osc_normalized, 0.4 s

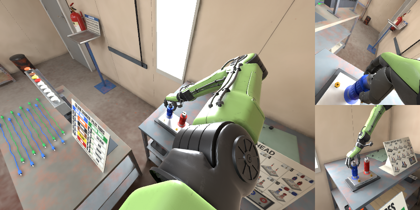R 355 -533 974, 0 0 -100, 100 -8 0, 39, tips 14 19 124, 24 72 125, 6 73 125, -10 42 57. Base. Head -52 50. Camera 97 -60 1633, 40 -51 -77, -79 -61 0

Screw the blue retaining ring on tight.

[0.002, 0.002, -0.004, -0.044, 0.008, -0.364, 0.50, 0.000, 0.000, 0.000, 0.000, 0.000, 0.000, 0.000, 0.000, 0.000, 0.000, 0.000, 0.000, 0.000, 0.000, 0.000, 0.000, 0.000]
